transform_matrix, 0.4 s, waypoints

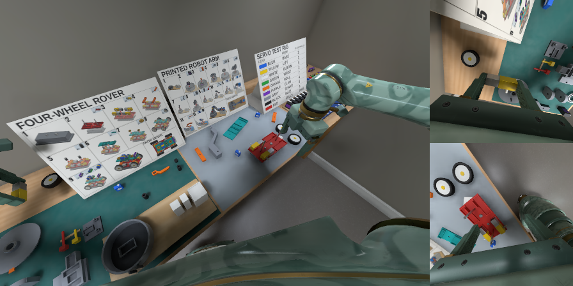R 379 -358 143, 0 0 -100, -100 0 0, 97. L 407 491 132, 1 1 -100, -91 -40 -1, 63. Base. Camera 133 -18 535, 60 -15 -78, -24 -97 0
right matrix: -0.004 -1.000 -0.002 0.379 -1.000 0.004 0.001 -0.358 -0.001 0.002 -1.000 0.143; gripper: 0.097
left matrix: 0.404 -0.915 0.008 0.407 -0.915 -0.404 0.010 0.491 -0.006 -0.012 -1.000 0.132; gripper: 0.063
base: 0.000 0.000 0.000

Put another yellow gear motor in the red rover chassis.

right matrix: -0.004 -1.000 -0.002 0.379 -1.000 0.004 0.001 -0.359 -0.001 0.002 -1.000 0.143
left matrix: 0.404 -0.915 0.001 0.379 -0.915 -0.404 0.001 0.360 -0.001 -0.002 -1.000 0.153; gripper: 0.054
base: 0.000 -0.001 0.000
